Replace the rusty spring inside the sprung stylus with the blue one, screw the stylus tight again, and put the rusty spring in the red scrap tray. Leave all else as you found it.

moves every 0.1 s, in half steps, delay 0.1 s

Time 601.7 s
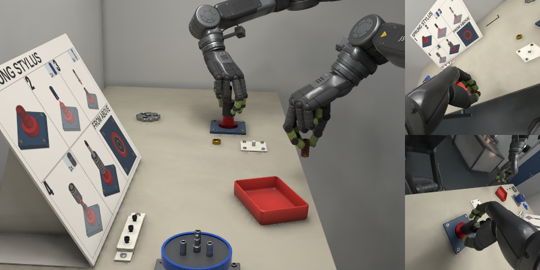C519 R519592572500600499558500419049t515515624i524578625m506579626r490540566l478539560e567523626 L551584489500600499599500511008t515465624i524444625m506441625r490457556l478458551e606532419

R502498500502422500500
R502498500502420502500e473490409
R500496502502422502500
R500496502502434502500
R502498502502452500500
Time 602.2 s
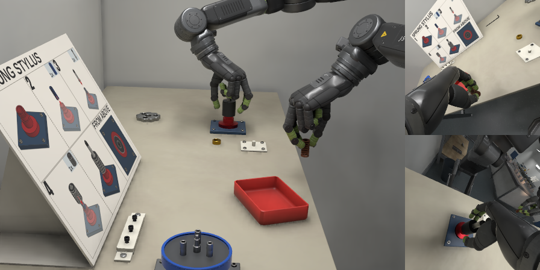C519 R519591572500600499595500469049t515515624i524578625m506579626r490540566l478539560e561522606 L551584489500600500599500511008t515465624i524444625m506441625r490457556l478458551e606532419

R502498502500472500500
R502498502500488500500
hold
hold
Rt500503500i500497500m500496499
Rt500505500i500495500m500494499
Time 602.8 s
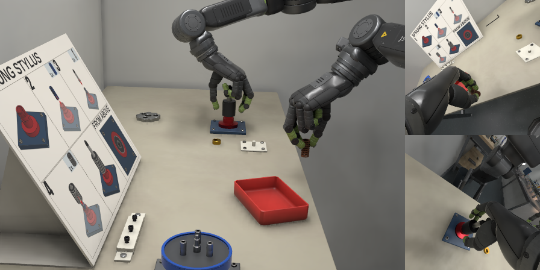C519 R519591572500600499599500486049t515515624i524578625m506579626r490540566l478539560e560522600 L551584489500600500599500511008t515465624i524444625m506441625r490457556l478458551e606532419

hold
Rt500504500i500495500m501495500
Rt500503500i500495500m501496500
Rt500503500i500495500m500496500
Rt500503500i500495500m500495500
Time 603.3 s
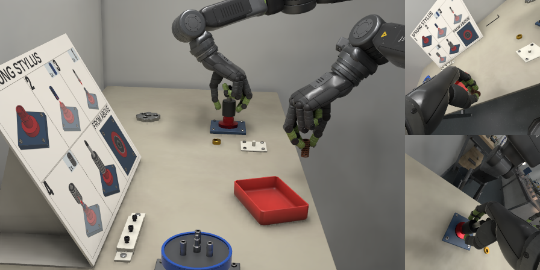C519 R519592572500600499599500485036t515520624i524571625m507571625r490540566l478539560e560522600 L551584489500600500599500511008t515465624i524444625m506441625r490457556l478458551e606532419

Rt500503500i500495500m500496500
Rt499503500i500495500m500496500
Rt499504500i499500500m500501500
Rt500501500i499498499m500499500
Rt501508498i499494498m500495498r500501499l501501499
Rt502515496i499489497m499491497r500500497l501500497
Rt502518495i498488497m499490496
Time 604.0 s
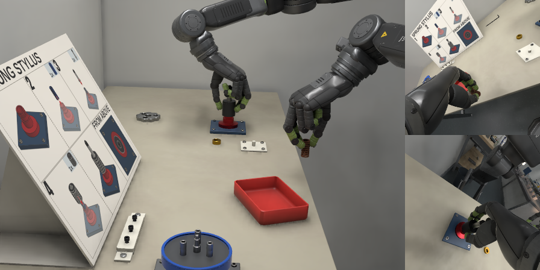C519 R519591572500600499599500485029t515524624i524568626m506568625r490540566l478539560e560522600 L551584489500600500599500511008t515465624i524444625m506441625r490457556l478458551e606532419

Ri498489497r500500497l501500497
Rt501518495i498489497m500490497r500500497l501501497
hold
Rr500500497l500500498
Rr500501497l500500498
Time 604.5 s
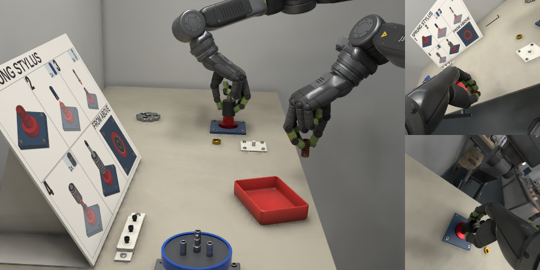C519 R519592572500600499599500485026t515525624i524566625m506566625r490540561l479540555e560522600 L551584489500600500599500511008t515465624i524444625m506441625r490457556l478458551e606532419

hold
R502498500500504500500
R502498500500512500500r500501498l500501498
R502498500500524500500
R502498500500534500500
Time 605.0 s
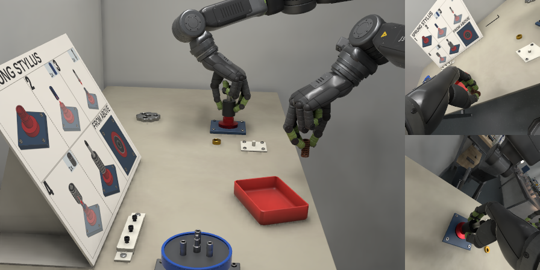C519 R519592572500600500598500481026t515525624i524566625m506566625r490541558l479540552e560522600 L551584489500600500599500511008t515465624i524444625m506441625r490457556l478458551e606532419

R502498500500536500500t502518495r500501499l500501499
R502500500500532502500e501496530
R502500500500530502500
R500498500500534500500
R500498500500544500500
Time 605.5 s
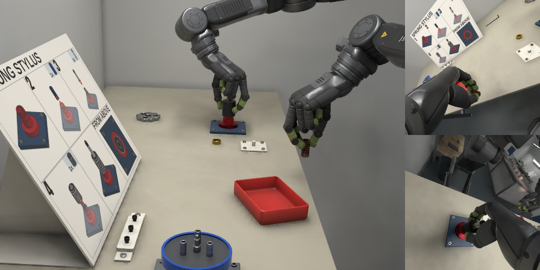C519 R519592572500600500590500456026t515525624i524566625m506566625r490542556l478542551e561522607 L552584489500600500599500511008t515465624i524444625m506441625r490457556l478458551e606532419

R500500500500552500500
R502500500498558502500
R502500502498560500500e522496567
R502500502498560500500
R502498500500560500500
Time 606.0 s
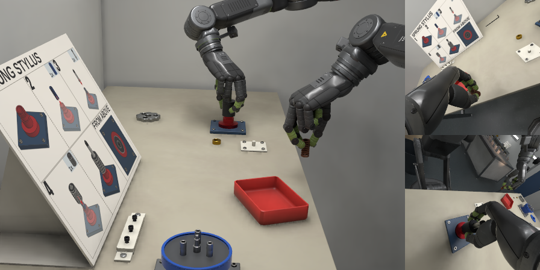C519 R519592572500600500562500422026t515525624i524566625m506566625r490542556l478542551e565522620 L552584489500600500599500511008t515465624i524444625m506441625r490457556l478458551e606532419

R502498500500562500500
R502500500500560500500
R502500502500560500500e526488551
R502498502500560500500
R502498502500560500500
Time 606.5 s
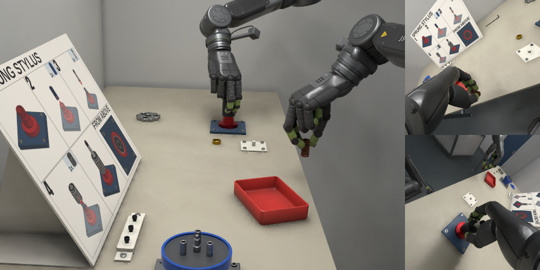C519 R519592572500600500518500402026t515525624i524566625m506566625r490542556l478542551e571521634 L551584489500600500599500511008t515465624i524444625m506441625r490457556l478458551e606532419

R502498500500560500500
R504498502500560502500
R502500502500560502500e517470529
R502500502500562500500
R502500502500562500500
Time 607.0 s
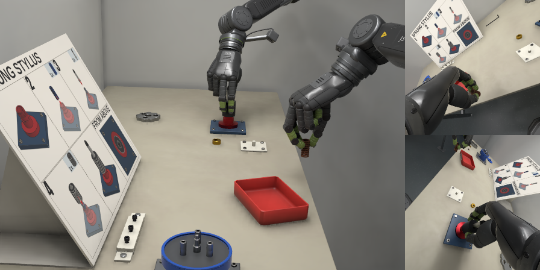C519 R518592572500600500470500405025t514525624i524566625m506566625r490542556l478542551e577516643 L551584489500600500599500511008t515465624i524444625m506441625r490457556l478458551e606532419

R502498502500560500500
R504500502500556500500e500462500
R504500502500556498500e502490502
R504500502500556498500e510520510
R504500502500560498500
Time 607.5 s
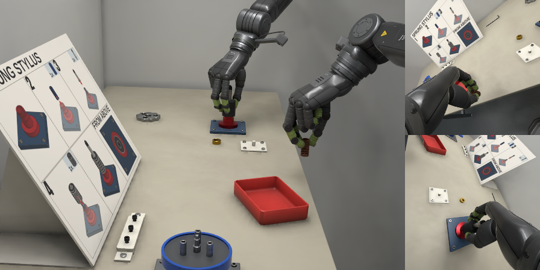C519 R518592572500600500434500425026t514525624i524566625m506566625r490542556l478542551e578507645 L551584489500600500599500511008t515465624i524444625m506441625r490457556l478458551e607531419

R504500502502562500500t504518495m500490496r499501499
R504500502502560500500
R504500502502554500500
R504500502500544500500
R504498500500534500500
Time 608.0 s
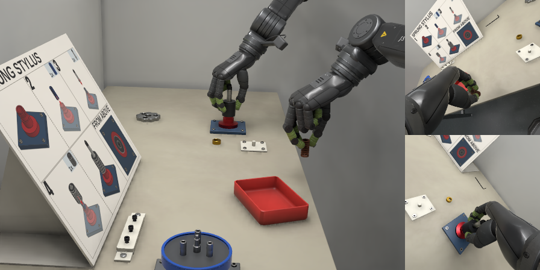C519 R518592572500600499406500467026t515526624i524566625m506566625r490543556l478542551e579515646 L551584489500600500599500511008t515465624i524444625m506441625r490457556l478458551e606532419

R504498500500524500500
hold
hold
hold
R504498500502506498500t504522494i498487496m499488495
R504498500502514498500t505533487i497481493m499482492l500500501
